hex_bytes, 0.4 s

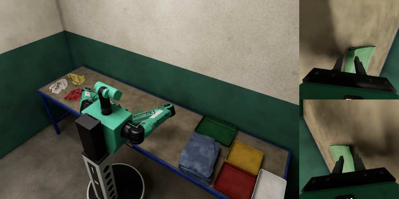R -94 1410 1338, 50 74 45, -55 67 -50, 36. L -225 1426 1496, 41 84 36, 62 -55 56, 35. Base. Camera 1470, 0 63 78, 100 0 0

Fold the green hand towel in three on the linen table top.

800800800800800800AC380580E7B76ED804803AE5800800800
